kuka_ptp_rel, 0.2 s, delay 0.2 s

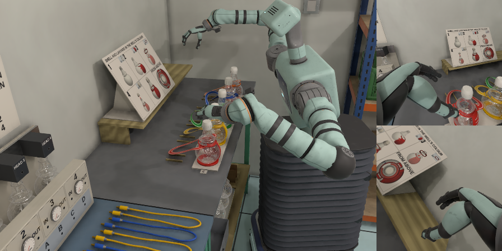R joints 90 125 -73 102 128 -42 4, 509 -513 1064, 34 3 -94, 94 8 34, 57, tips 13 4 105, 20 74 106, 5 74 105. L joints 2 80 39 119 138 -70 46, 435 304 1045, -2 -71 -71, -97 18 -16, 69, tips 13 2 105, 20 -80 106, 6 -80 106. Torso joints 148. Base. Camera 486 1394 1596, 3 -88 -47, -100 -1 -5

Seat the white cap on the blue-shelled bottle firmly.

R: GRIP(56.7)
L: PTP_REL {A1 -0.17, A2 -0.11, A3 0.25, A4 0.12, A5 -0.36, A6 0.02, A7 0.28}
L: GRIP(69.7)
